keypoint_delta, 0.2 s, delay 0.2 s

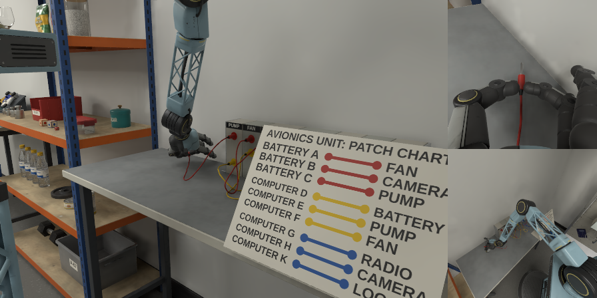R -148 370 1426, 6 63 77, 98 -18 8, 6, tips 0 -17 159, 30 96 176, 0 12 161, -30 99 175. Base. Camera 412, 0 24 97, 100 1 0

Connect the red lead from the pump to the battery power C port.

R479481456505500501494502500t500511493i500498501m500483489r500496501 B500500500
